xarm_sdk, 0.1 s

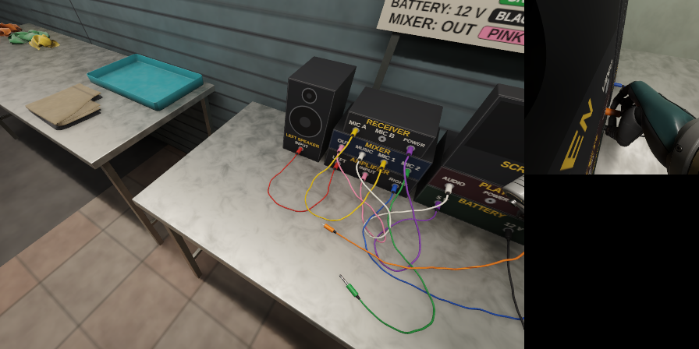R 416 -734 108, 39 -34 -86, -67 -74 -1, 4, tips 13 33 106, 18 60 110, 7 45 62, -10 43 56, -22 42 51. Base. Camera 130 -11 651, 67 -3 -74, -5 -100 0
arm.set_servo_cartesian([416.3, -734.0, 107.5, -179.4, -30.9, -42.3])
arm.set_gripper_position(39)
arm.move_thumb(13.2, 33.2, 105.7)
arm.move_index(18.0, 59.8, 109.6)
arm.move_middle(6.6, 45.2, 62.3)
arm.move_ring(-9.9, 43.0, 56.0)
arm.move_little(-21.8, 41.8, 50.8)
base.move(0.0, 0.0, 0.0)

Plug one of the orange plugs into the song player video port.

arm.set_servo_cartesian([409.5, -725.9, 118.3, -179.2, -31.0, -41.1])
arm.set_gripper_position(76)
arm.move_thumb(13.2, 28.7, 106.2)
arm.move_index(17.6, 63.2, 108.5)
arm.move_middle(6.6, 44.4, 62.9)
arm.move_ring(-9.9, 42.6, 56.9)
arm.move_little(-21.1, 41.1, 51.6)
base.move(-0.1, 0.1, 0.0)
